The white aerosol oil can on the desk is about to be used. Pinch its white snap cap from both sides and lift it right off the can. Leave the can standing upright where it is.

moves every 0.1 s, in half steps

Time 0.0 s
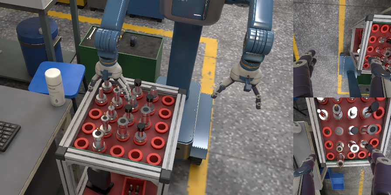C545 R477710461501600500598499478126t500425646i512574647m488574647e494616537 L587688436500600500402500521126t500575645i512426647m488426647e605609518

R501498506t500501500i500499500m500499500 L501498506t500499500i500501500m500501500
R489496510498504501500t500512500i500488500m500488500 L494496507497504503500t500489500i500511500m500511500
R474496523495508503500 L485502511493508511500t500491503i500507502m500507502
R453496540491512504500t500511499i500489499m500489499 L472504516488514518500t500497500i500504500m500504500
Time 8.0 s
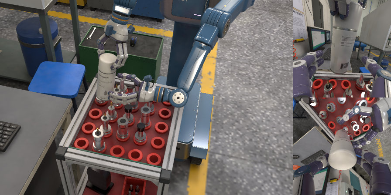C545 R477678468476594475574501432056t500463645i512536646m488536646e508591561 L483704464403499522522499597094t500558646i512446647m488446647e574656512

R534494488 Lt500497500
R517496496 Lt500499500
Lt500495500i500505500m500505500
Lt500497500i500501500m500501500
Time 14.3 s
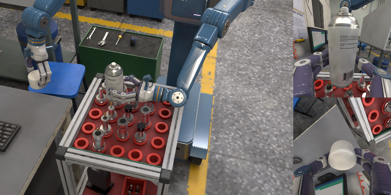C545 R406710474488598484573498432056t500463645i512536646m488536646e456625553 L483704464402499522522500598059t500538645i512462646m488463646e574656512

R491606512
R497606512
R502604511500500500500
R503604511
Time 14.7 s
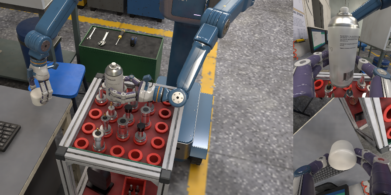C545 R404733475488598484573498432056t500463645i512536646m488536646e454639547 L483704464402499522522500598059t500538645i512462646m488463646e574656512

R505600512
R505588512
R505570514
R507544514
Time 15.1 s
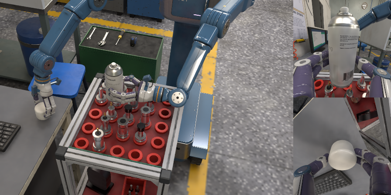C545 R404753474488598484574498432056t500463645i512536646m488536646e455654543 L483704464402499522522500598059t500538645i512462646m488463646e574656512

R507526514
R505508514
hold
hold
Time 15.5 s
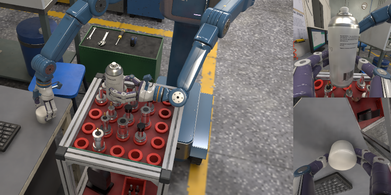C545 R404757474487598484574498432056t500463645i512537646m488536646e456657542 L483704464402499522522500598059t500538645i512462646m488463646e574656512

hold
R505492515500502502500
hold
R505494515
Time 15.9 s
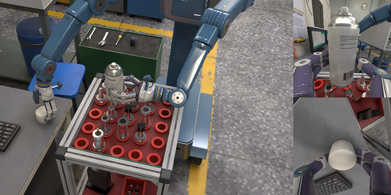C545 R404757474487598483573498432056t500463645i512537646m488536646e456656542 L483704464402499522522500598059t500538645i512462646m488463646e574656512

R505494515500500500500
hold
R505490515500502502500
hold
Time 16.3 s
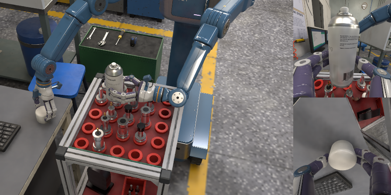C545 R404756474487598483574498432056t500463645i512537646m488536646e456656542 L483704464402499522522500598059t500538645i512462646m488463646e574656512

hold
R505496515500500500500
hold
R505498514t500520496i500484497m500484497
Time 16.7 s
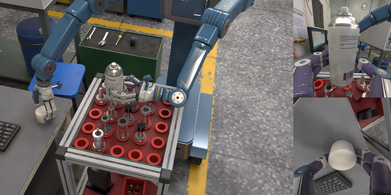C545 R404756474487598482574498432056t500463645i512537646m488536646e456656543 L483704464402499522522500598059t500538645i512462646m488463646e574656512

R506498516t500502500i500498500m500498500
Rt500498500i500502500m500502500
Rt500496500i500504500m500504500
Rt500493500i500507500m500507500
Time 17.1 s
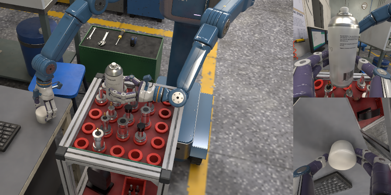C545 R404757474487598482574498432062t500460645i512539646m488539646e456656543 L483704464402499522522500598059t500538645i512462646m488463646e574656512

Rt500493500i500508500m500508500
Rt500496500i500504500m500505500
Rm500502500
R505486515502500499500t500497500i500503500m500503500
